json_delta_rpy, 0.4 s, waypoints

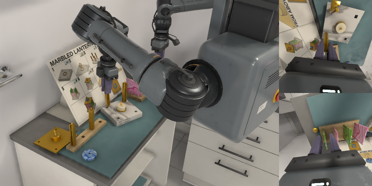R 556 -289 160, 0 0 -100, -27 96 0, 28. L 553 53 132, 5 3 -100, -99 14 -4, 16. Camera -307 769 824, 58 -62 -53, -71 -70 6

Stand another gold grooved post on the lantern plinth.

{"right": {"position": {"x": -1.4, "y": -0.7, "z": -0.3}, "rotation": {"roll": 0.0, "pitch": 0.1, "yaw": 0.0}}, "left": {"position": {"x": -4.5, "y": -0.6, "z": -0.9}, "rotation": {"roll": -2.4, "pitch": -1.7, "yaw": -0.4}, "grip": 0.00}}
